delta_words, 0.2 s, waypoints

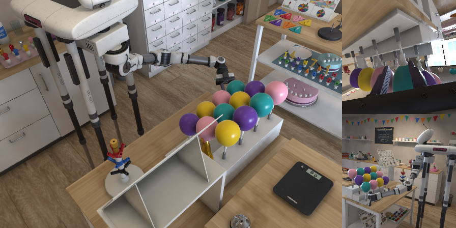R 287 1124 1320, 16 28 -95, 99 0 16, 40. Base. Camera 2004, -3 70 72, 100 5 0

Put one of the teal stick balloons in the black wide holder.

R right 7 down 5 near 17 tipnear 2 ccw 4 B500500500
